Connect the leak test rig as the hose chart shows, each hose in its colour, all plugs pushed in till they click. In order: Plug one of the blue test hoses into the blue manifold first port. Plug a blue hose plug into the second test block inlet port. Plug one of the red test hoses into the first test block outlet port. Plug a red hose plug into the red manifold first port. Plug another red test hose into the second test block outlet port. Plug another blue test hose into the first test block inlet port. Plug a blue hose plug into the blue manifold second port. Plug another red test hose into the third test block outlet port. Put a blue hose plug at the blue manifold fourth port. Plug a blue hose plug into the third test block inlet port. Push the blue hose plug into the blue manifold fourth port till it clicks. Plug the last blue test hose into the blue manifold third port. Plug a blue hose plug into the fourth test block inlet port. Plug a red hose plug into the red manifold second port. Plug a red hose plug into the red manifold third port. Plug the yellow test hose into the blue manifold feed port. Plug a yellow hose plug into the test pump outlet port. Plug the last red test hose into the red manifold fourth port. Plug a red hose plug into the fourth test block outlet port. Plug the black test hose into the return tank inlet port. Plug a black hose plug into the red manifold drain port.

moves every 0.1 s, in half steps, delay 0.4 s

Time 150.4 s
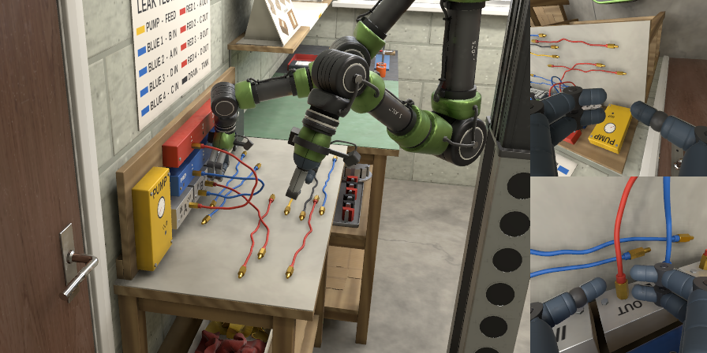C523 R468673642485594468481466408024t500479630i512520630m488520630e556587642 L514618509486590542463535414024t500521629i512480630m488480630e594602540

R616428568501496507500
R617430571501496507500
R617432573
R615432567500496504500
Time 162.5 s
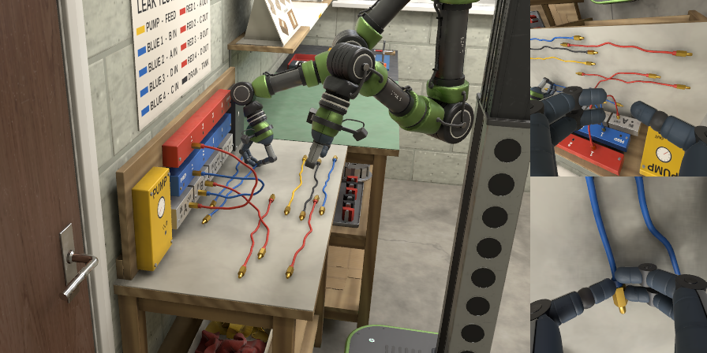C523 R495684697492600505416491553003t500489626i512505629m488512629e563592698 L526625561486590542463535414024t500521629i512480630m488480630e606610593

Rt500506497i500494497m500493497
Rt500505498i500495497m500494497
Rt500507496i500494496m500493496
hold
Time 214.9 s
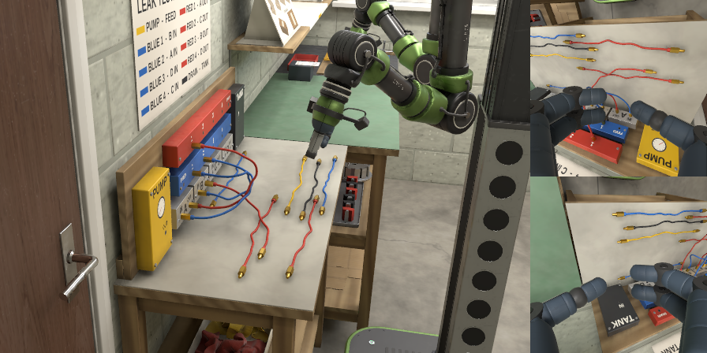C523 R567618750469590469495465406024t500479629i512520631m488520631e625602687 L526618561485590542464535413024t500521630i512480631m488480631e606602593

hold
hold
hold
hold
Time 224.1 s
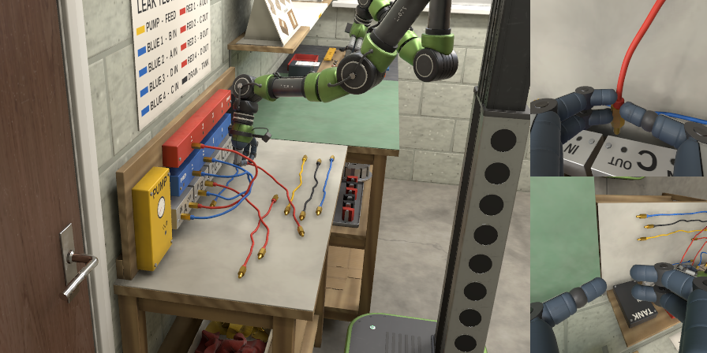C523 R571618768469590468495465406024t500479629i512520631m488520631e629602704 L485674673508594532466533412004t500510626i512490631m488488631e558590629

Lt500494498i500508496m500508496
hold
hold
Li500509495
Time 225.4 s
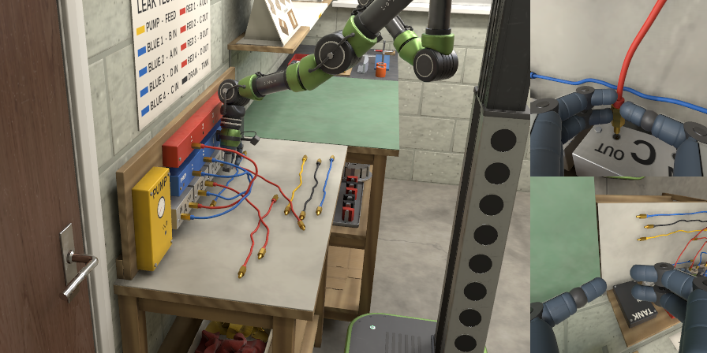C523 R571618768469590468495465406024t500479629i512520631m488520631e629602704 L476677676505594535477535409004t500510627i512490632m488488631e545579635

Lt500489494i500512492
Lm500512493
hold
hold
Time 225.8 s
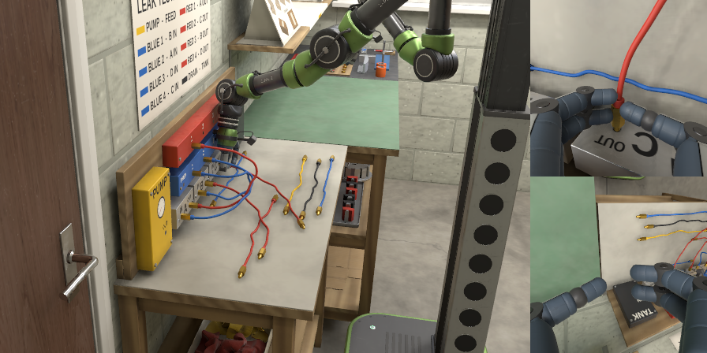C523 R572618768469590468495465406024t500479629i512520631m488520631e629602704 L474677676502594535477534409004t500510627i512490632m488488631e543577636

L494496499502498505500
L489494500504496511500
L482494501503496512500
L478492501
L474494504
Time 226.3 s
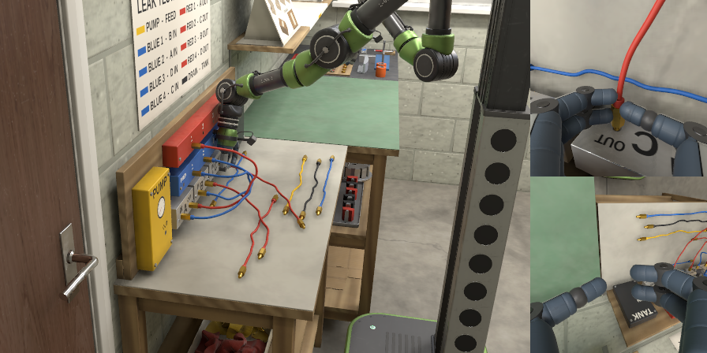C523 R572618767469590468495465406024t500479629i512520631m488520631e629602704 L474677676502594535477534409004t500510627i512490632m488488631e543577636

L472494503
L474494504
hold
hold
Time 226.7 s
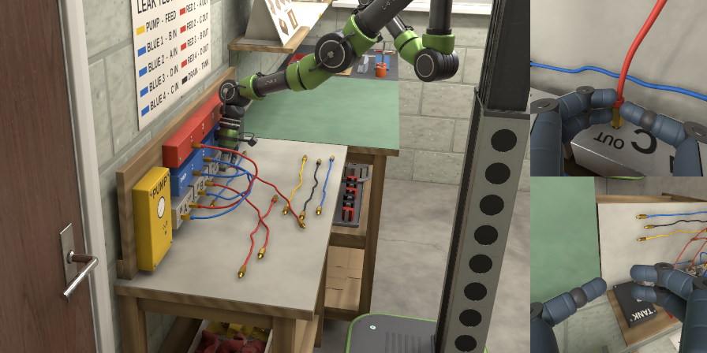C523 R572618767469590468495465406024t500479629i512520631m488520631e629602704 L473677676497593536476534409004t500510627i512490632m488488632e545580635

hold
hold
R493506491t500498500i500502500m500501500 L489494500
R489514480t500496500i500504500m500504500 L496494498t500490494m500512493
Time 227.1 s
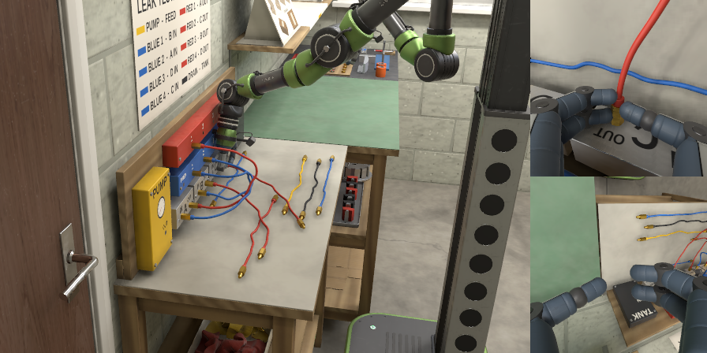C523 R572618768469590468495465406024t500479629i512520631m488520631e629602704 L472677676497593536476534409004t500510627i512490631m488488632e542577636

R478526460501498498500t500488500i500512500m500512500 L499494497t500495497i500507495m500507495
R465538441503496499500t500497500i500504500m500504500 Lt500504501i500498498m500499498
R448548425503494499500t500491501i500509501m500509501 L501490494t500510503i500491499m500493499
R435554415502494501500t500497501i500503500m500503500 L505482489t500512503i500490499m500492499
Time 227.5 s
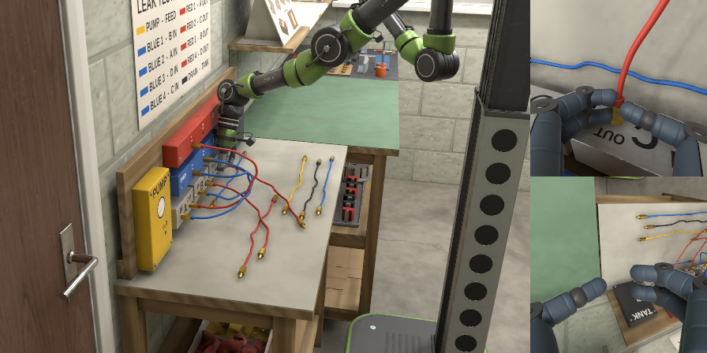C523 R572619767469590468495465406024t500479629i512520631m488520631e629602704 L472677676497593536476534409004t500510627i512490631m488488632e543577636

R423556412502494501500t500488509i500512509m500512509 L520470480
R414558412504492502500t500492509i500506506m500506506 L533456469t500504501m500497500
R406560415504492500500t500491510i500509510m500509510 L546442450501500503500
R400562419t500491508i500511509m500511509 L555436430i500500501
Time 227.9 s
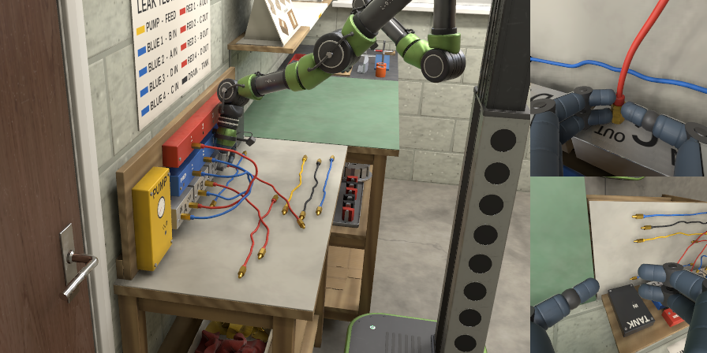C523 R566625759471590469497466406039t500471630i512528631m488528631e635601700 L471676676496593536476534409009t500513627i512488630m488487630e545580635

R396560422502494501500t500481506i500516507m500516507 L560438413503502503500
R395556426502494501500t500480504i500522504m500522504 L561440400503504503500
R391554431502492501500 L563440390503504503500
R387554433504492502500t500490500 L562436383500504504500
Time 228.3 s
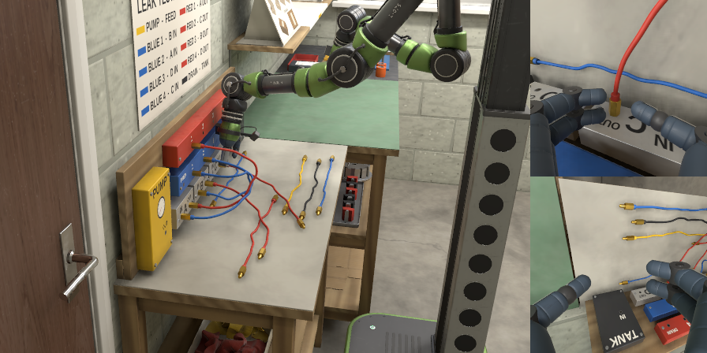C523 R551635744472591469501468405060t500460639i512538639m488538639e640601703 L475670671495593536476534409025t500522630i512480630m488480631e556589628

R385552434504494502500i500504500m500504500 L564434379500502504500
R385550434502494501500 L564436377500502504500
R384548436503494499500 L565438380502504505500
R384548441503494499500 L566442385
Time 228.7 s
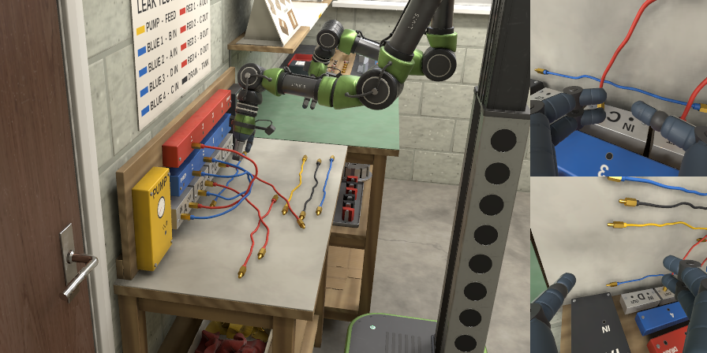C523 R534646731474592470504470405103t500440646i512560647m488560647e632603711 L485659656493592537474535410024t500522630i512480631m488480631e573598616

R381546444504494502500 L566440389502504505500
R382542446504494502500 L567440392
R386536452502494501500 L568442390500502504500
R399530461502494501500 L568446388500504504500
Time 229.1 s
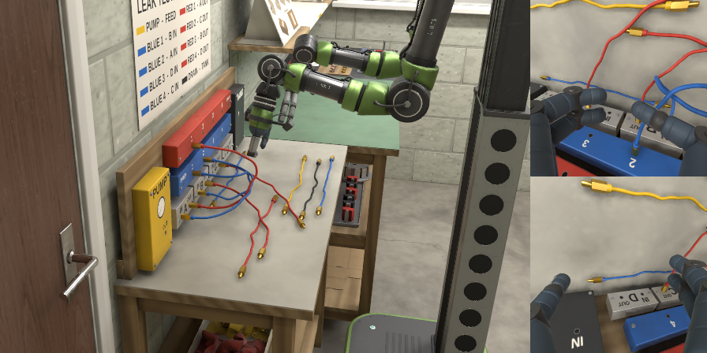C523 R513655720476592470508471405112t500435645i512564647m488564647e615603713 L496648635491592538472534410024t500522630i512480631m488480631e589602608

R422522473 L568444388500504504500
R449516482502496501500 L569440392500504504500
R475508491 L569436392502502505500
L568438394502502505500
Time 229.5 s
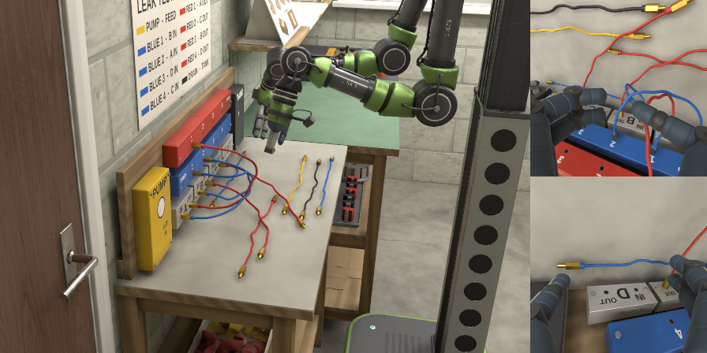C523 R493663710477593471511473404112t500435645i512564647m488564647e594598712 L507638616489591540469535411024t500522630i512480631m488480631e602603605

R500498500 L563444401
L555452415499504502500
L540464434499502502500
L525476457499502502500
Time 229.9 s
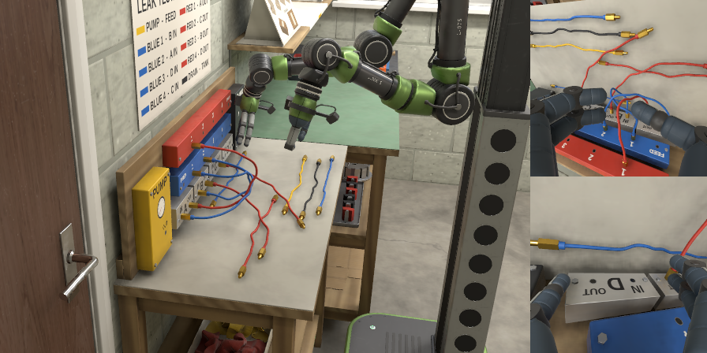C523 R482667706478593471514474404112t500435645i512564647m488564647e581593710 L518628597487590541466535412024t500522630i512480631m488480631e611602607

L515486476
hold
hold
hold
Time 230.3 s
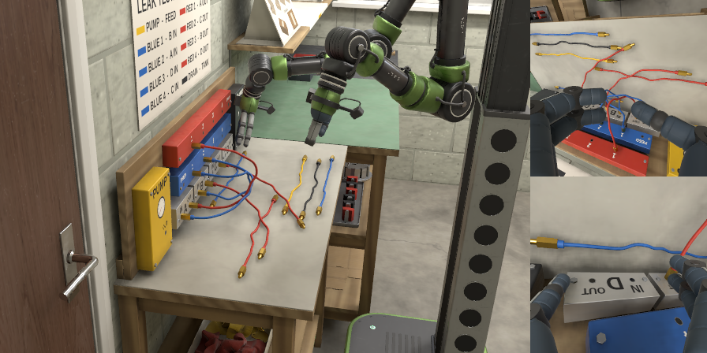C523 R482667706478593471514474404112t500435645i512564647m488564647e581593710 L528620582485590542464535413024t500522630i512480631m488480631e610602610

hold
hold
L503500503
hold
hold
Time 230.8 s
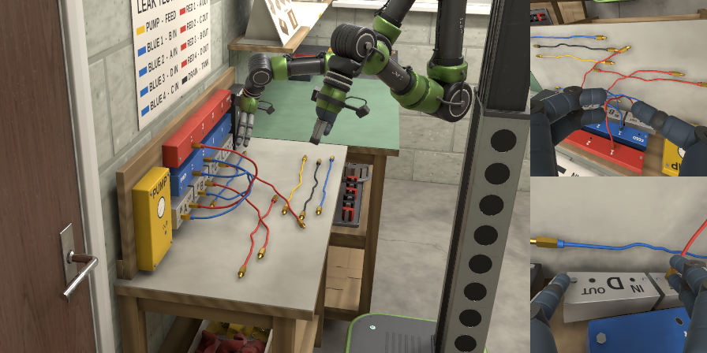C523 R482667706478593471514474404112t500435645i512564647m488564647e581593710 L529618579485590542464534413024t500522630i512480631m488480631e609602611

R502498501 L504498502
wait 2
R500516504
R498534506
R500552509
R502560510
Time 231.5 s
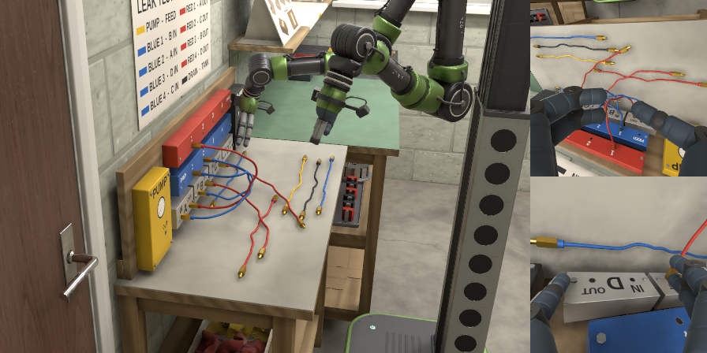C523 R481667706478593471514474404112t500435645i512564647m488564647e581593710 L529618579485590542464534413024t500522630i512480631m488480631e610602611

R501556507499502502500
R503544503
R509528500
R517516496
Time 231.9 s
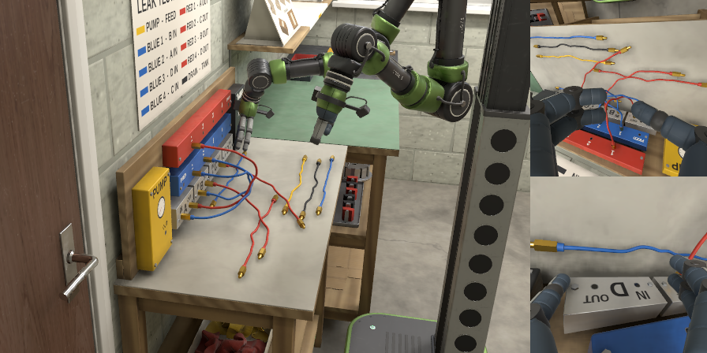C523 R481671707478593471514474404112t500435645i512564647m488564647e579592710 L530618579485590542464534413024t500522630i512480631m488480631e610602611

R533506495
R548502490
R559502489
R562502488
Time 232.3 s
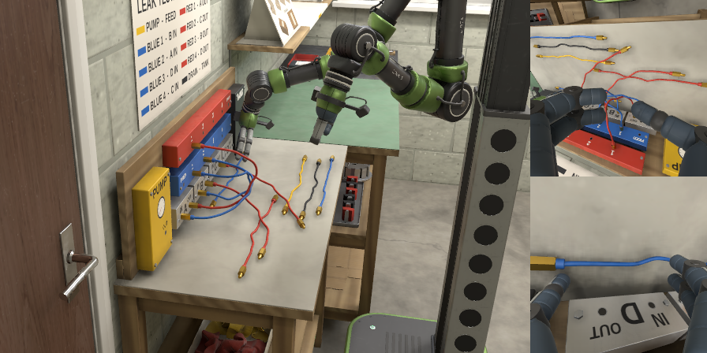C523 R481680708478593471513474404112t500435645i512564647m488564647e576590710 L529618579485590542464534413024t500522630i512480631m488480631e610602611

R562502488t500501501
R561502490
R561500490
R561500490
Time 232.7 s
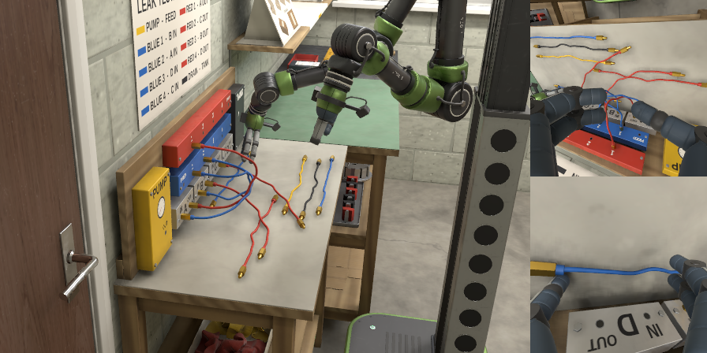C523 R487680706477593472514475404113t500434645i512564647m488564647e584594710 L530618579485590542464534413024t500522630i512480631m488480631e610602611

R559500489t500501500
R558500488
R545494491
R531482494i500499500m500499500
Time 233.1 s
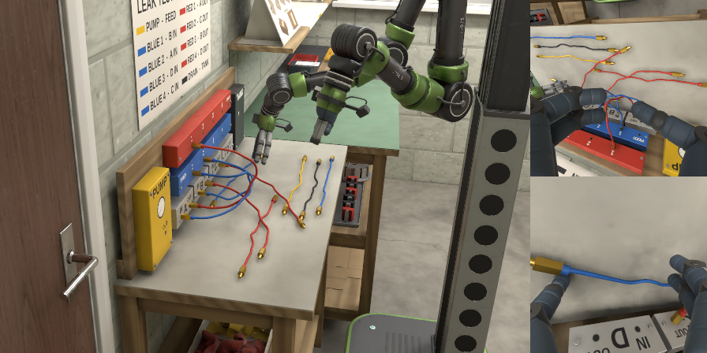C523 R497680704477593472514475404113t500434646i512564647m488564647e595598710 L530618579485590542464534413024t500522630i512480631m488480631e609602611

R515462500498504499500
R506448502501510498500t500503500i500496500m500496500
R501456507502526496500i500497501m500497501
R502474512504544495500t500510501i500492501m500492501
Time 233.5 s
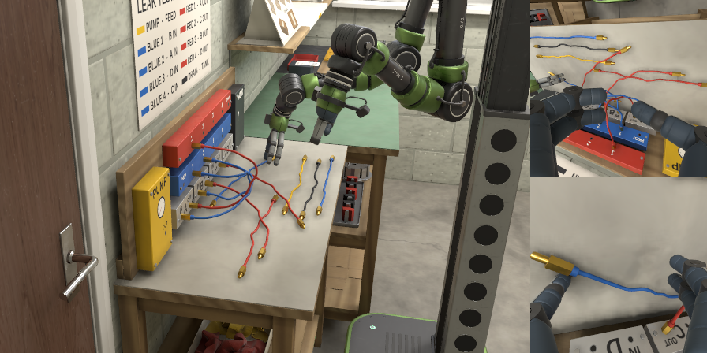C523 R506680703477593472514474404112t500435646i512564647m488564647e604601710 L530618579485590542464534413024t500522630i512480631m488480631e609602611

R503492514505558493500t500504500i500495500m500495500
R502500516506566492500t500503499i500493499m500493499
R502502516505570489500t500502499i500497499m500497499
R503502514503570488500t500507500i500496500m500496500
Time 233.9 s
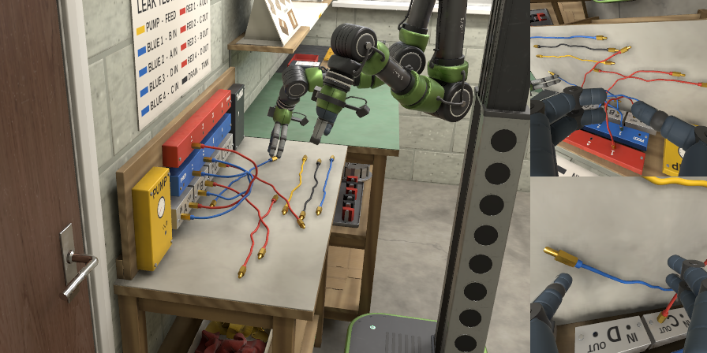C523 R508673703476593473507474404107t500438646i512561647m488561647e607601711 L529618579485590542464534413024t500522630i512480631m488480631e609602611

R503504514502570490500t500505500i500495500m500495500
R502504516500570489500t500508500i500490500m500490500
R503506519500570489500t500504500i500495500m500495500
R502506520498570488500t500508498i500492497m500492497
